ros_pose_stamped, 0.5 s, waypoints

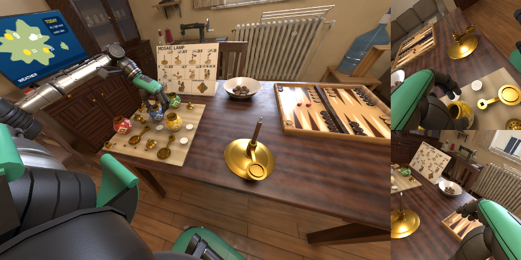R 511 -229 347, -10 37 -92, 73 66 19, 96, tips 15 -12 123, 21 106 124, 4 106 125, -13 107 122, -28 104 102. L 398 455 168, -10 -6 -99, -40 92 -1, 40, tips 15 -19 124, 24 -74 125, 6 -74 125, -10 -40 66, -21 -39 60. Base. Head 35 37. Camera 154 51 475, 52 46 -72, 57 -81 -11
right_pose: {position: {x: 0.5115, y: -0.2285, z: 0.3466}, orientation: {x: -0.385, y: -0.902, z: -0.155, w: 0.120}}
right_gripper: {position: 0.0960}
right_thumb: {thumb_x: 0.0150, thumb_y: -0.0120, thumb_z: 0.1231}
right_index: {index_x: 0.0211, index_y: 0.1056, index_z: 0.1242}
right_middle: {middle_x: 0.0040, middle_y: 0.1062, middle_z: 0.1253}
right_ring: {ring_x: -0.0125, ring_y: 0.1067, ring_z: 0.1216}
right_little: {little_x: -0.0281, little_y: 0.1044, little_z: 0.1022}
left_pose: {position: {x: 0.3978, y: 0.4547, z: 0.1680}, orientation: {x: 0.204, y: -0.977, z: 0.019, w: 0.057}}
left_gripper: {position: 0.0397}
left_thumb: {thumb_x: 0.0152, thumb_y: -0.0194, thumb_z: 0.1245}
left_index: {index_x: 0.0238, index_y: -0.0741, index_z: 0.1254}
left_middle: {middle_x: 0.0061, middle_y: -0.0741, middle_z: 0.1251}
left_ring: {ring_x: -0.0098, ring_y: -0.0402, ring_z: 0.0661}
left_little: {little_x: -0.0214, little_y: -0.0389, little_z: 0.0598}
base: {forward: 0.0000, left: 0.0000, turn_left: 0.000}
head: {pan: 0.619, tilt: 0.647}

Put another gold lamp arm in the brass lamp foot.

right_pose: {position: {x: 0.5117, y: -0.2286, z: 0.3464}, orientation: {x: -0.385, y: -0.902, z: -0.154, w: 0.120}}
right_thumb: {thumb_x: 0.0149, thumb_y: -0.0119, thumb_z: 0.1231}
left_pose: {position: {x: 0.3708, y: 0.5742, z: 0.0566}, orientation: {x: -0.107, y: -0.994, z: 0.000, w: -0.001}}
left_gripper: {position: 0.0405}
left_thumb: {thumb_x: 0.0153, thumb_y: -0.0195, thumb_z: 0.1245}
left_little: {little_x: -0.0214, little_y: -0.0389, little_z: 0.0597}
base: {forward: 0.0001, left: -0.0001, turn_left: 0.000}
